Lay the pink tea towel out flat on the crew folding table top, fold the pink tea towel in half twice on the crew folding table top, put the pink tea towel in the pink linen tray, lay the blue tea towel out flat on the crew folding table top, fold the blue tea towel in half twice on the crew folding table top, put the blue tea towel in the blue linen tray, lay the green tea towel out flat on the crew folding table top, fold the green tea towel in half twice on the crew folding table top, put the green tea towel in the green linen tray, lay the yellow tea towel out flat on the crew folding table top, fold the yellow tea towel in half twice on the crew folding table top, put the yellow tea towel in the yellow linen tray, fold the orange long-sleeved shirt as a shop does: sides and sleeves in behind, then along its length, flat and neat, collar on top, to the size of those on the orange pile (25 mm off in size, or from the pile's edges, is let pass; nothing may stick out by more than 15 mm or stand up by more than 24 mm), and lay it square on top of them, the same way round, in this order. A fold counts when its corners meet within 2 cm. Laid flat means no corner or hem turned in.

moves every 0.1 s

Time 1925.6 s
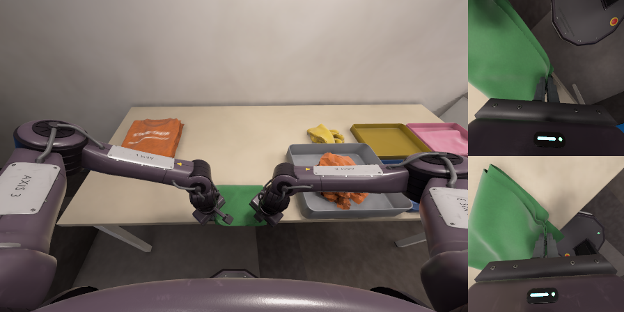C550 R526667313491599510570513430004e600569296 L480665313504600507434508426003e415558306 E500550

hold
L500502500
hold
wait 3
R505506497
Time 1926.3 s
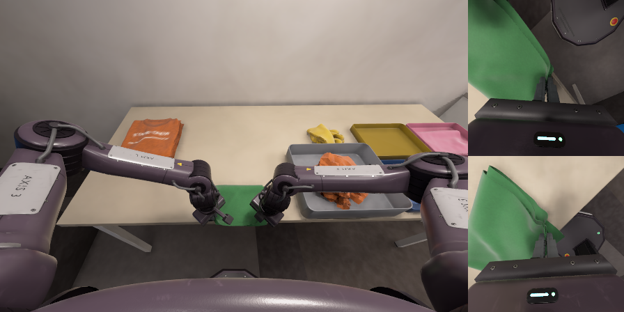C550 R526667313491599510570513430004e600569296 L480666313504600507434508426003e415558306 E500550

hold
R505505497
R505505497
hold
hold
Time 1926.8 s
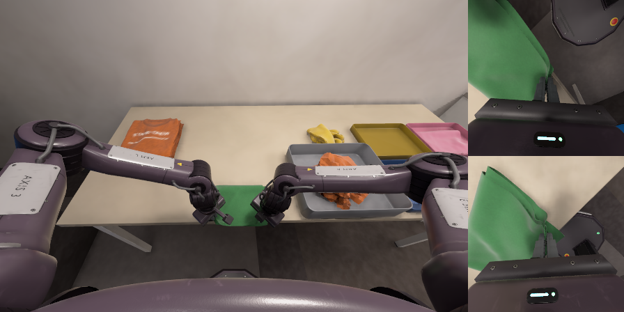C550 R526667313491599510570513430004e600569296 L480666313504600507434508426003e415558306 E500550

R504505497499500499514
R504505497499500499506
hold
hold
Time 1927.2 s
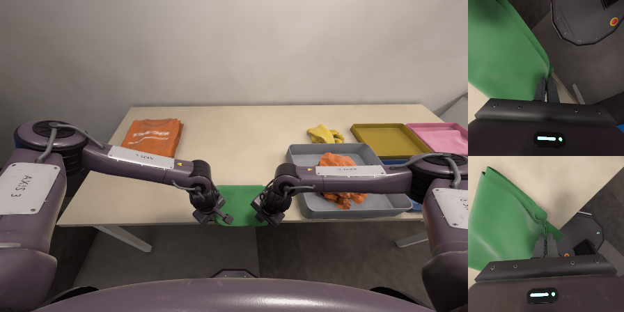C550 R527667313491599509570513430005e601569295 L480666313504600507434508426003e414558306 E500550

hold
hold
R502504499500500499509
hold
hold
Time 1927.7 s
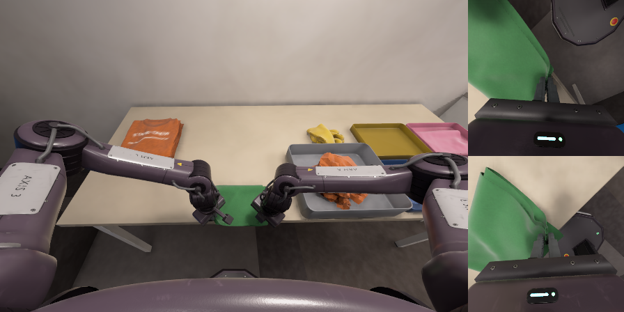C550 R527667313491599509570513430009e601569295 L480666313504600507434508425003e414558306 E500550

hold
R502505498499500499509
R503505497
R505505494500500499510
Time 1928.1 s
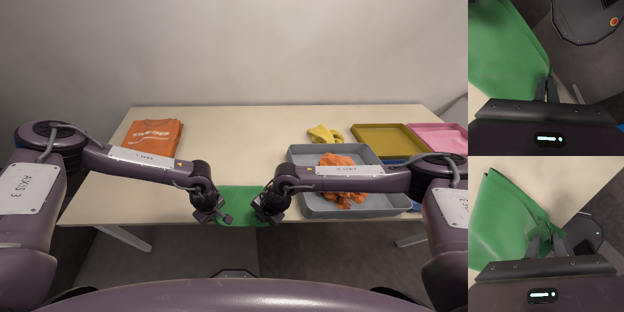C550 R527667313491599509570513430026e600569296 L480666313504600507434508426003e414558306 E500550

R506506493
R506505494500500500510 L500501499
R506505494
R504503496500500500509
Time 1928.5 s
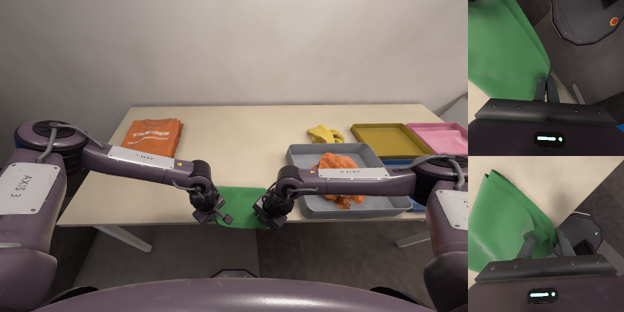C550 R529668311491599509570513430045e602569294 L480666313504600507434508425003e414558306 E500550

R504503495
R503502496
R504502495
R504503495
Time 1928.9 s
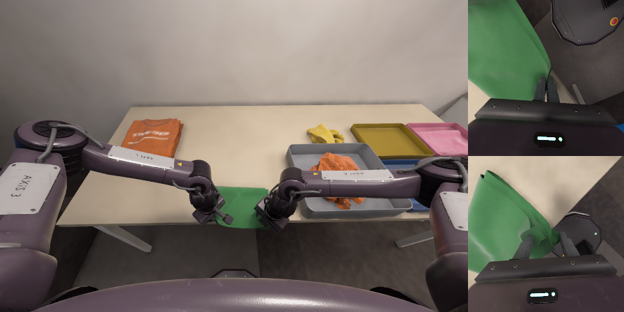C550 R530668309491599510570513430055e604569293 L480666313504600507434508426003e414558306 E500550

R504503495
R504503495
R504503496
hold
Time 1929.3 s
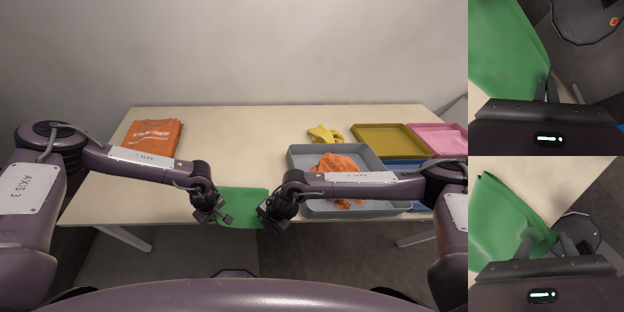C550 R531668308491599510570513430055e605569292 L480666313504600507434508426003e414558306 E500550

hold
hold
R501503497
R501503496 L500502497
R501503494 L500501495
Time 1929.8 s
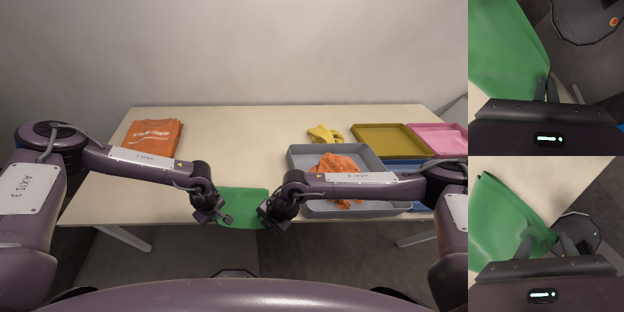C550 R531668308491599510570514430055e605569291 L480666312504600507434508425003e414559306 E500550

R502503491 L499501494
R501503490 L499501493
R501503491 L500501491
R501503491 L500501492
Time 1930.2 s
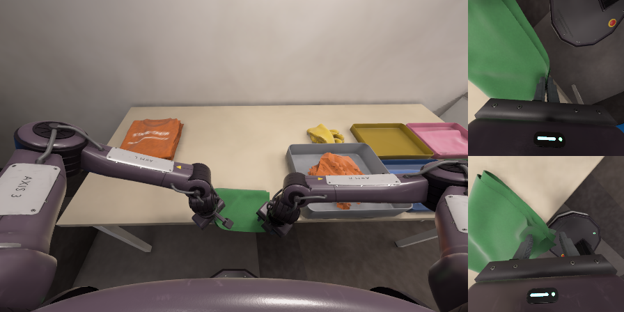C550 R531668305491599510570513430055e606569291 L480666309504600508434508425003e414559305 E500550

R501503491 L499501494
R500503492 L499501495
hold
hold
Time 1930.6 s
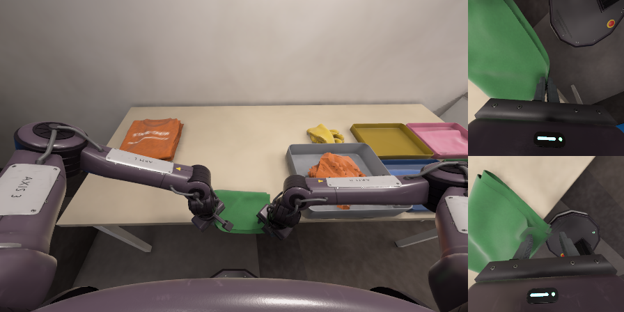C550 R531668303491599510570513430054e606570291 L480665308504600507434508425003e414559305 E500550

L500502499
hold
hold
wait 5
R501502497 L499501499
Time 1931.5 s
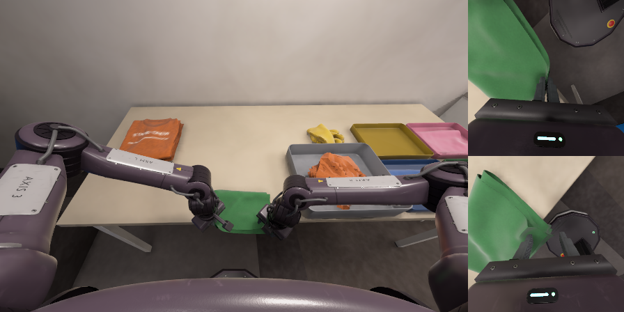C550 R531668303491599510570513430054e606570291 L480666308504600507434508426003e414559305 E500550

R501501497
R500498498
R500495499
R500494499501500501500
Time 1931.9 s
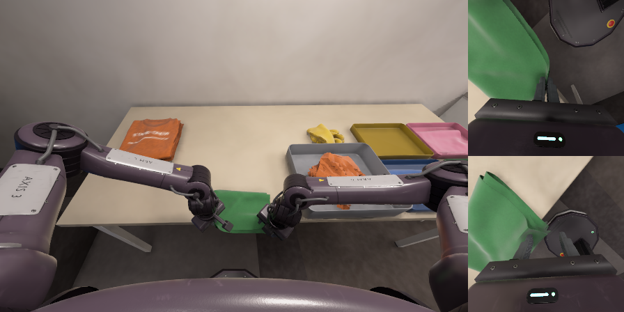C550 R531666302491599509570513430054e606569290 L480666308504600507434508425003e414559305 E500550

R500494499503500503504
R500495499505500505500 L500501499
R501496499507500507500
R501497500509500509500e523493475
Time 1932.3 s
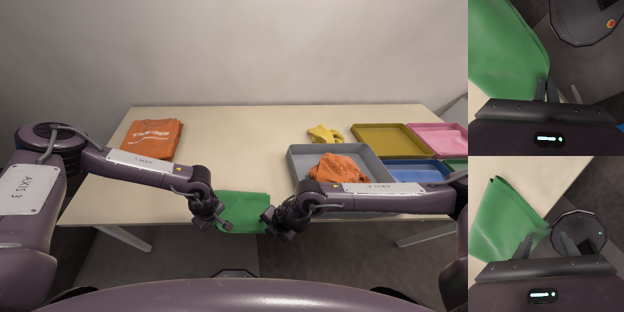C550 R532664302484597516569522431058e612568285 L480666308504600507434508426003e414559305 E500550

R501498500509500509500
R501497500509500509500
R501498499508500508500
R500498499506500506500
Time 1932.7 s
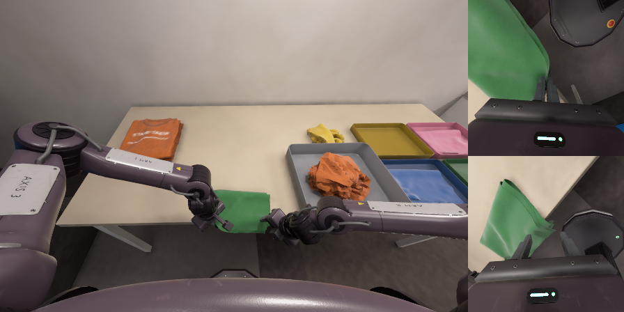C550 R532662303471591529565541436058e621566273 L480665308504600507434508425003e414559305 E500550

R500499500504500503500
hold
hold
hold
hold
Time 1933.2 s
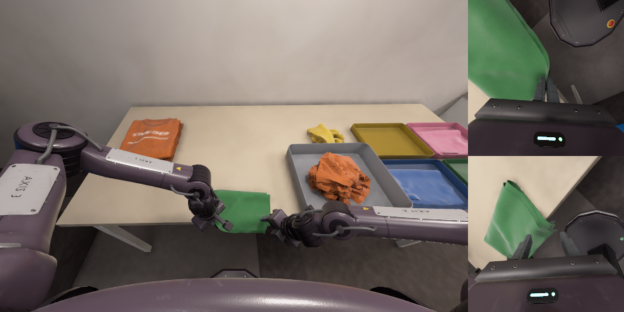C550 R532662303470590531564544437058e623566270 L480665308504600507434508425003e414559305 E500550

R499499501499501500496
R498497504497503499474
R496493511494507497500
R495491516491510496460
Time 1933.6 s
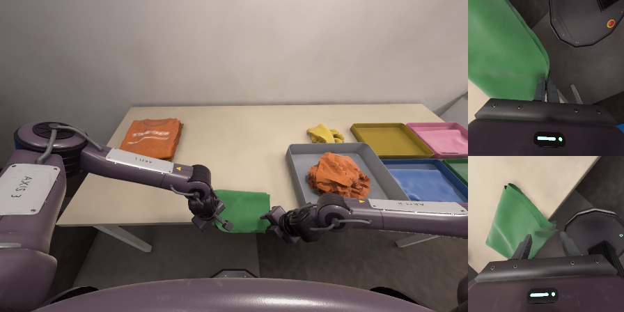C550 R531660306473592528561539431058e620565274 L480665308503600507434508425003e413559306 E500550

R494491520490512495460
R494494523490512494461
R494499525491512495500
R493504525491511495481
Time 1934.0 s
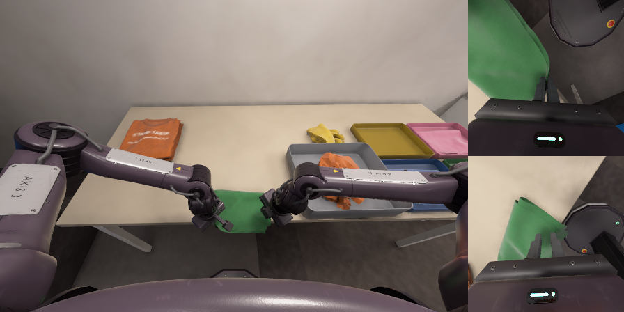C550 R530657314482596520551526418018e610565288 L480665308504600507434508425003e414559305 E500550

R493506522492509496500
R494508517494507497500
R496512510497504498500
R498514503e492502506
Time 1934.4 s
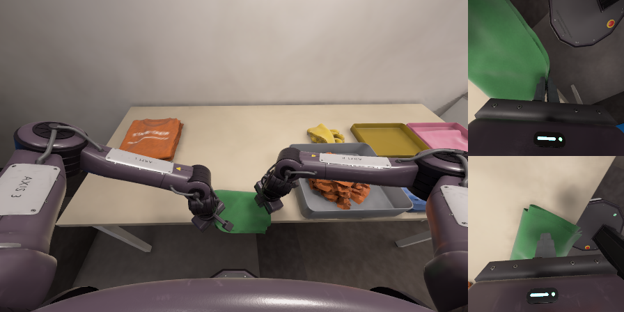C550 R527660323490599511541514410000e601567296 L480665308504600507434508426003e414559305 E500550

R500513499e496501502
R500510499
R500509499
R500508499
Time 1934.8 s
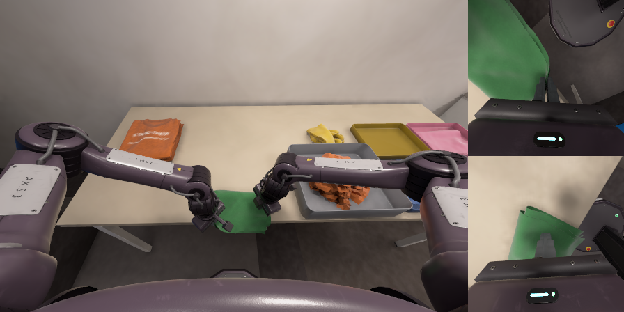C550 R527666323490599511541514410000e599569296 L480666308504600507434508425003e414559305 E500550

R500506499
R499504499
hold
hold
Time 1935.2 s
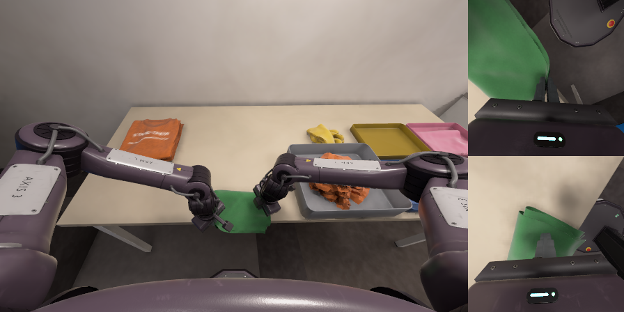C550 R527667324490599511541514410000e599569296 L480666308504600508434508425003e414559306 E500550

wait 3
R500504500
R499504501 L499501501
R499503504 L499501502
R499503506 L500501503
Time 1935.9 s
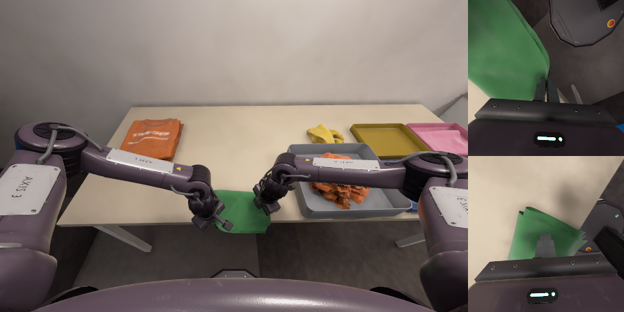C550 R527667325490599511541514410000e599569297 L480666309504600507434508426003e414559306 E500550

R500503508 L500501503
R500504509 L500501503
R500504509 L500501503
R500504508 L500501503
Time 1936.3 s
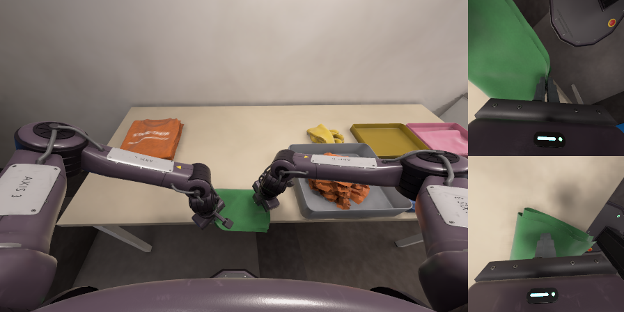C550 R527667328490599511541514410000e598569298 L480666310504600507434508426003e414559306 E500550

R499504508 L500501503
R499504508 L500501503
R500504506
R501503503 L500502501
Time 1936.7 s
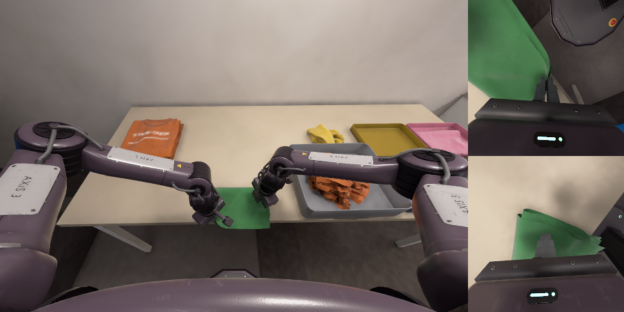C550 R526667331490599511541514410000e596569298 L480666311504600507434508425003e414559306 E500550

R501503502
hold
L499501499
hold
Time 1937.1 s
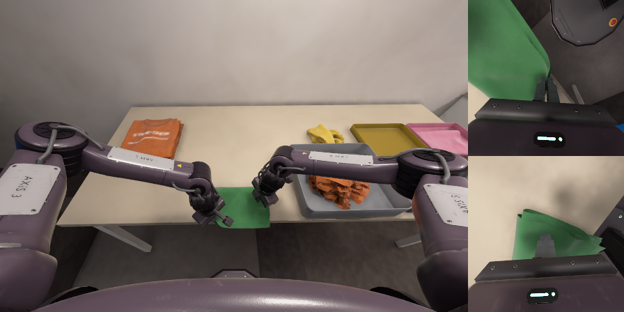C550 R526667332490599511541514410000e596569298 L480666311504600507434508425003e414559306 E500550

hold
hold
R501501500
R501498500
R500496499500500500514
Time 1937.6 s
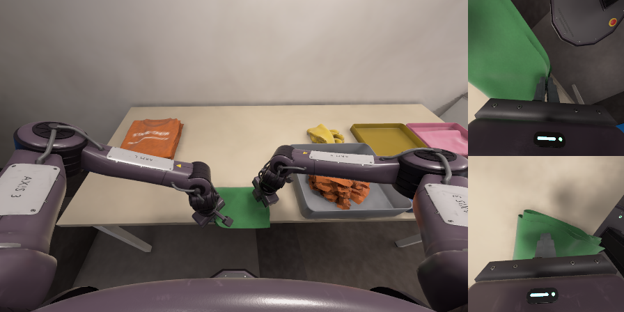C550 R526666331490599511541514410000e597569298 L480666311504600507434508425003e414559305 E500550

R501493495501498500507
R502490490501495500513 L500501499
R505490485502493500500
R506490480503491501512
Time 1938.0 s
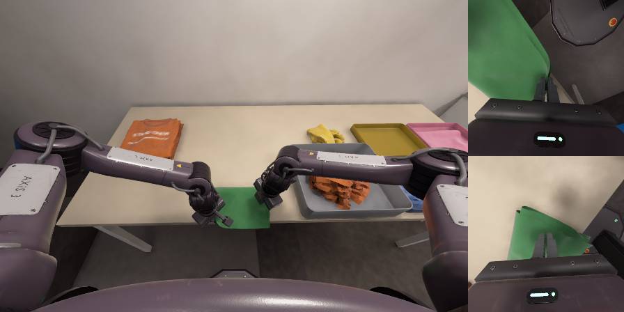C550 R528662327489599512548516414004e600567296 L480666311504600507434508425003e414559305 E500550

R507490477503490501500
R507490476503489500528e517490489
R507493477504490501500e516491487
R506497479505492502510
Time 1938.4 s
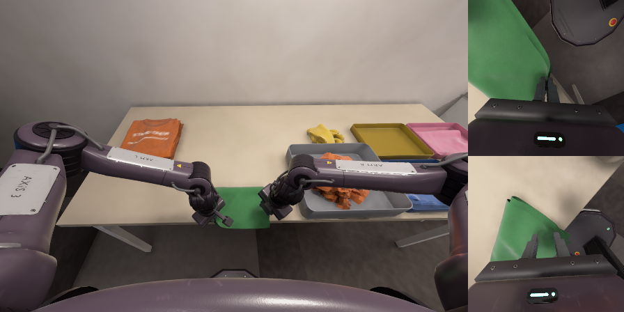C550 R531658318486598515560521422032e608564290 L480666311504600507434508425003e414559305 E500550

R504501482506493503500
R503505484506495505509
R502506486507496506500
R502507486507497506509
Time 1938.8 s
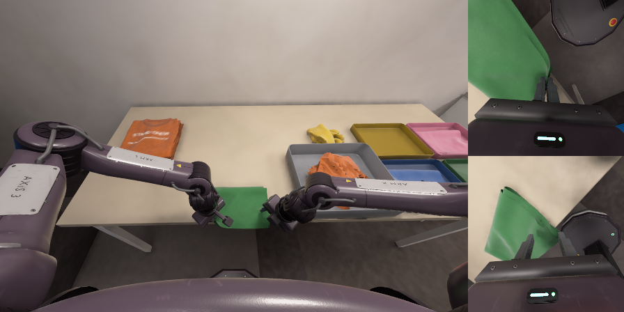C550 R532659310477594524564533431057e616564281 L480666311504600507434508425003e414559305 E500550

R502506488507497506500
R502506489507497505500
R502504492505498503500
R501503495503499502500
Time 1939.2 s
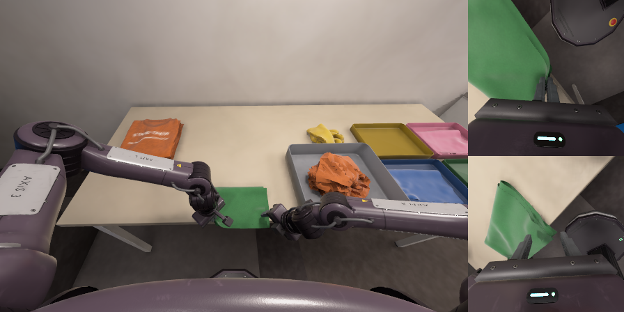C550 R533661307470590531564543436059e622565271 L480666311503600507434508425003e414559306 E500550

R500502498
R500501498500500501504
R500501499
hold
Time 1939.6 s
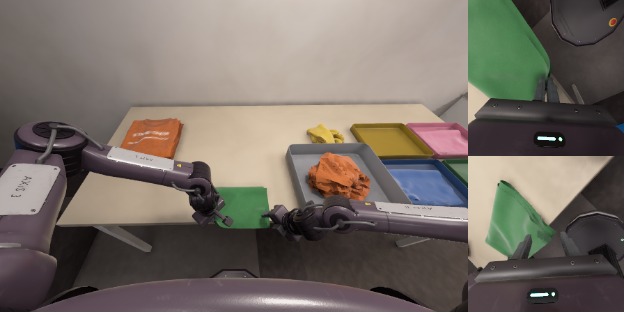C550 R534661306469590531564544437061e623565269 L480666311504600507434508425003e414559305 E500550

R499501499
R499501499500500500497
hold
hold
R499502499
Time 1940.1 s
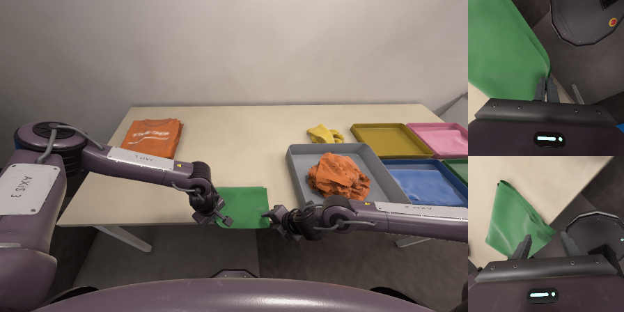C550 R533661306469590531564544437060e623565269 L480666311503600507434508425003e414559305 E500550

R498503499
R497506500500500499500
R496508500
R495509500499500499500
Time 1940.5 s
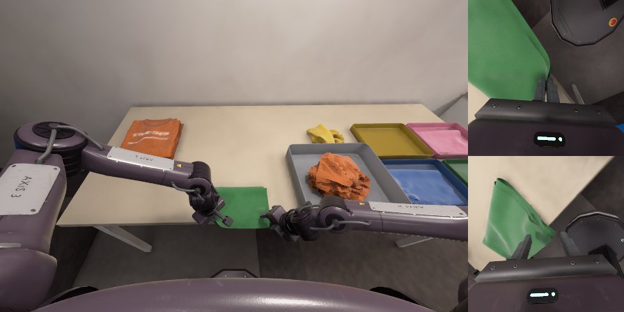C550 R532664307470590531564543436060e622566271 L480666311503600507434508425003e414559305 E500550

R495510500
R495510500499500499500
R496509499
R497506499
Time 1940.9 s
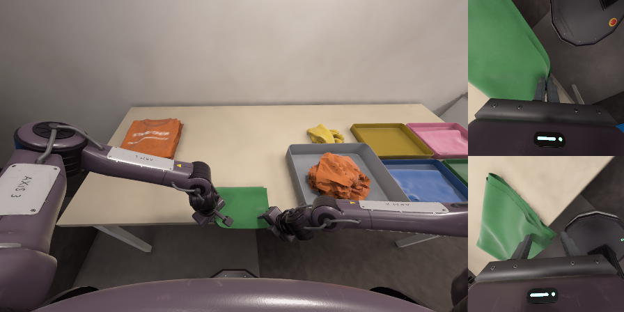C550 R531667307471591529565541436060e619569275 L480666311504600507434508425003e414559305 E500550

R499504499500500499500
hold
R499501500
hold
hold
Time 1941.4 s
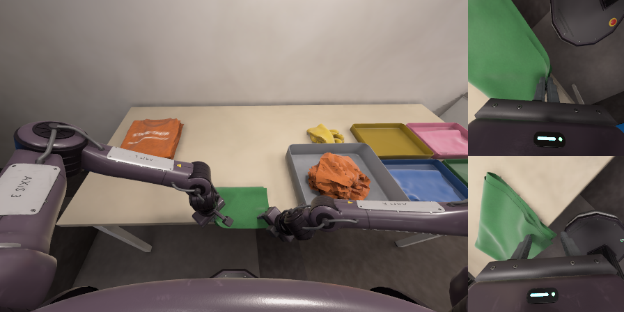C550 R530668307472591529565541436060e618570275 L480666311504600507434508425003e414559305 E500550

R500501499500500500492
hold
hold
hold
R499501499500500500493
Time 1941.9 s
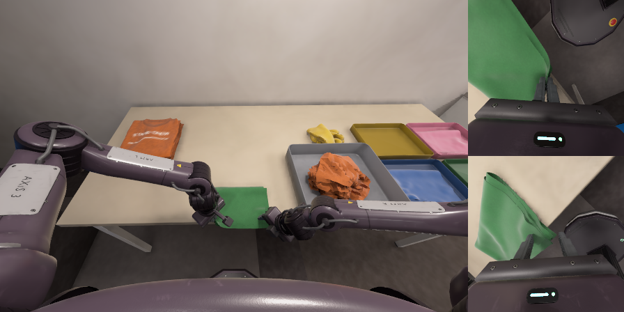C550 R530668307472591529565541436046e618569275 L480666311504600507434508425003e414559305 E500550

R499500500
R498500500500500500493
R498500501
R498500501500500500492
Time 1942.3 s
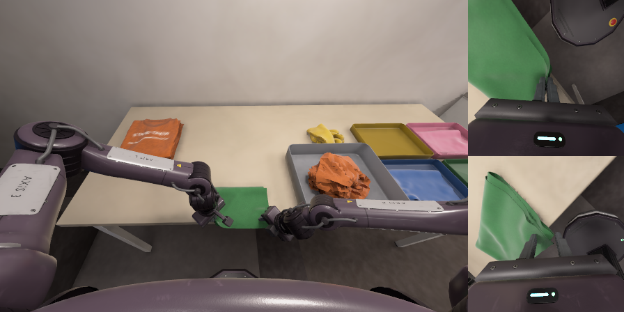C550 R530667308471591529565541436032e618570276 L480666311504600507434508425003e414559305 E500550

R498500501
R498500501500500500491
R498500501
R498500501500500500493
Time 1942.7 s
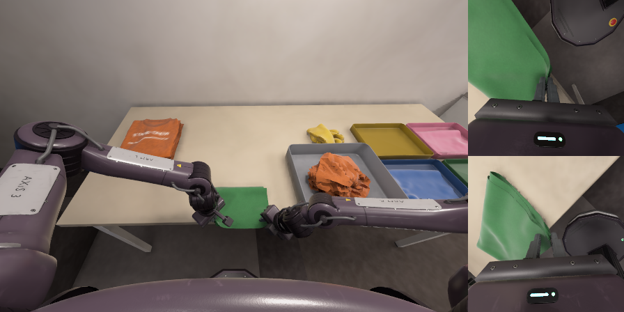C550 R529667308471591529565541435015e618570277 L480666311504600507434508425003e414559305 E500550

R498500501
R498500500500500500494
R497500500
R498500500
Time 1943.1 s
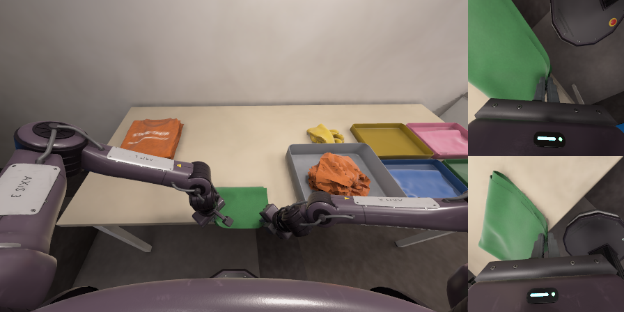C550 R528667309471591529565541436008e617570277 L480666311504600507434508425003e414559305 E500550

R498500501500500500495
R497500501
R498502501
R499501501
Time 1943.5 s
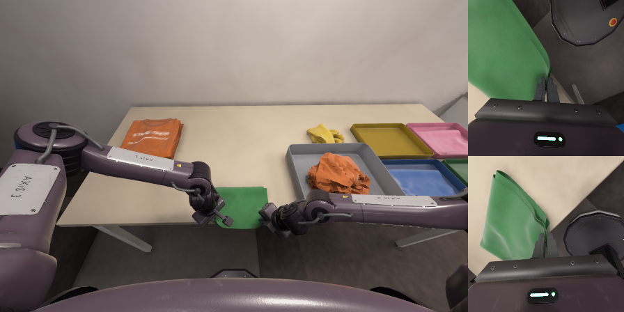C550 R528666310471591529565541436004e617570278 L480666311504600507434508425003e414559305 E500550

hold
hold
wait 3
R499501500500501499500 L499500499
R500500501e497496506 L499499500501500499500
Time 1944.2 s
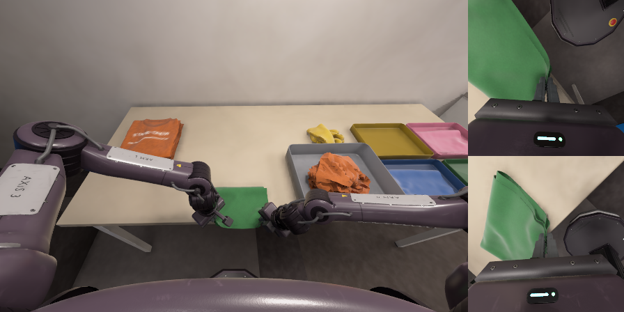C550 R527666310472592529564540435004e616570279 L480665311504600508434508426003e414559305 E500550

R500497501500502499500 L500498501502499498500
R499494502500504498500 L500496501502498498500
R499493503499505498500 L500494501503498498500
R499493503499504498500 L501493501503498498500
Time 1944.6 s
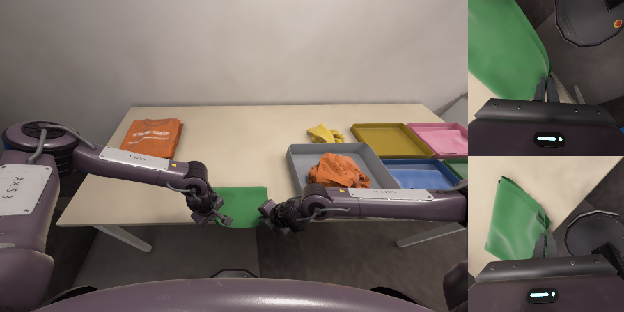C550 R528663311475592529562538431004e615568281 L480663312506599511436513424003e411558304 E500550

R500493503499505498500 L501492502503498497500
R500491504499505498500 L500491503504497497500e494491497
R499489505498506497500 L500489504505496498500
R499487506498507497500 L500488504505494497500
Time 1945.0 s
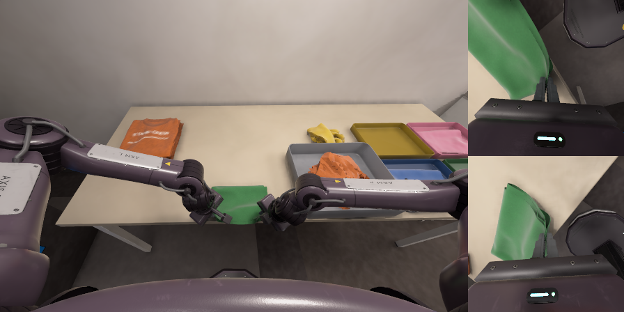C550 R527658313480594529558535426004e612567285 L480658313509598517440519423003e409555303 E500550

R499486506498507497500 L499487505506493497500
R500485507499507497500 L498486505506493497500
R500484507500507499500 L500485506506493496500
R500484507501508501500 L500483508506492495500
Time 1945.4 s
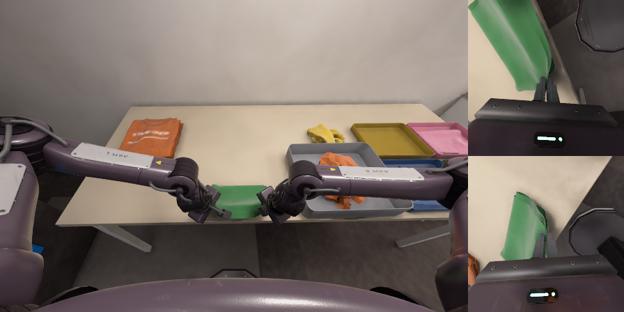C550 R528651317486594530549533419004e609565289 L480651317513595528451530418003e405553301 E500550

R500482509504509503500 L500481509507491495500
R500480510506509505500 L499480510507491494500
R500479512506509506500 L500480512507491493500
R500478514505509506500e508488495 L500479514505491494500
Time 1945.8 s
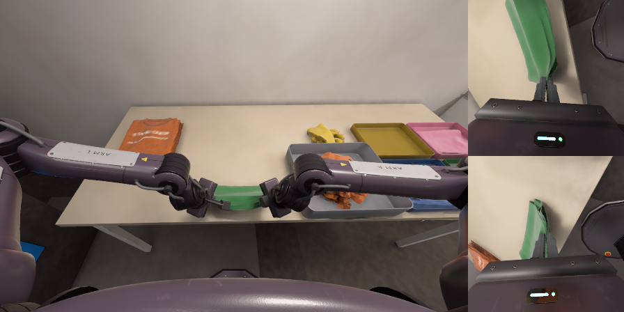C550 R527641322484591539535542416004e611563288 L480642322517591539466542416003e400551298 E500550

R501479516503508505500e505487497 L500480516503492495500
R501480516501507505500e503489499 L500480518501493496500
R500481517501506504500 L499481518500494496500
R500480517500506503500 L499479517500495496500e496488497
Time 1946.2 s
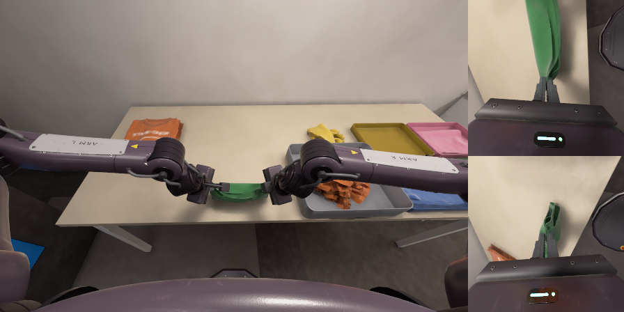C550 R528632330482589542523546414004e613558286 L480633330519589542477545414003e397547296 E500550

R499478517500506504500 L499477516501495496500e497486497
R500476515501505504500 L499477515501495496500e496488496
R501476515502504504500 L499476514501495496500
R501475516502504504500 L500474514502495496500
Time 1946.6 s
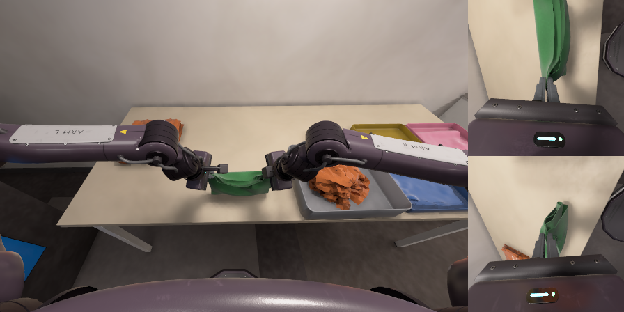C550 R528623337479587545514548413004e613555287 L480623337521587544486547413003e395543294 E500550

R501475515502505505500 L500474514503495496500
R500473515504505505500 L499473515504495495500
R500473513504505505500 L500473513504496494500
R500474511504504505500 L500475511504496494500
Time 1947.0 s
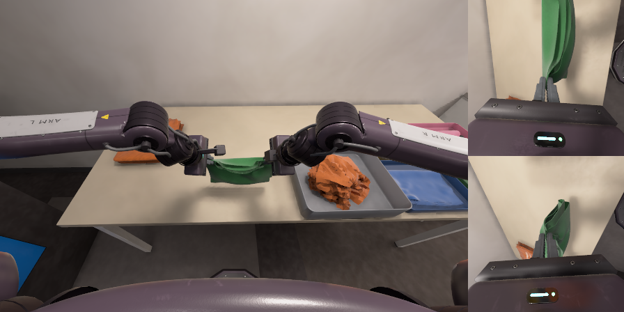C550 R528611344476583550504553415004e614552285 L480611343525583550496553415003e393540291 E500550

R499481508504503504500 L500483507503497496500
R500490504502502503500 L500490504502498498500
R500496502 L500496502
hold
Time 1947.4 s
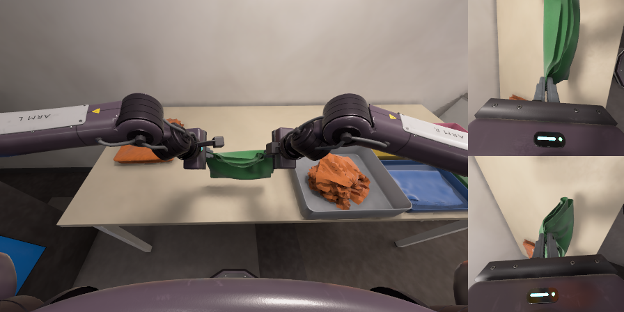C550 R528606346474581553501555416004e615551284 L480607345526581553500555416003e391539289 E500550

R500501499501500500500
hold
hold
hold
hold
